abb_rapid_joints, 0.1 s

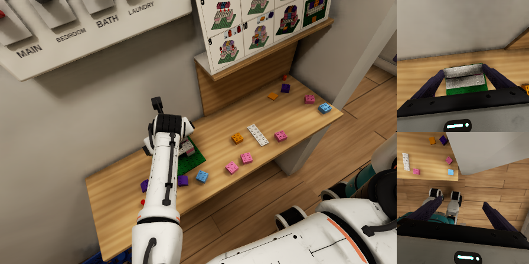R joints 117 52 -78 125 -56 106 -100, 299 -197 282, 0 0 -100, 0 -100 0, 128. L joints 85 89 -94 110 71 -57 35, 485 479 78, 48 6 -87, 13 -99 0, 120. Torso joints 287. Base. Camera 81 463 652, 56 -13 -82, -39 -91 -13
T_ROB_R: MoveAbsJ [117.0,52.3,-78.3,125.4,-56.4,106.0,-100.2], vmax, fine, tool0;
T_ROB_R: g_MoveTo 128.0;
T_ROB_L: MoveAbsJ [85.2,88.8,-93.9,109.8,70.7,-57.0,34.8], vmax, fine, tool0;
T_ROB_L: g_MoveTo 120.3;
Set_torso [286.5];
Set_base [0.0,0.0,0.0];

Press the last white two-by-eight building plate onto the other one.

T_ROB_L: MoveAbsJ [85.0,88.4,-94.0,109.6,70.5,-56.7,35.2], vmax, fine, tool0;
T_ROB_L: g_MoveTo 110.3;
Set_base [-0.1,0.0,0.0];
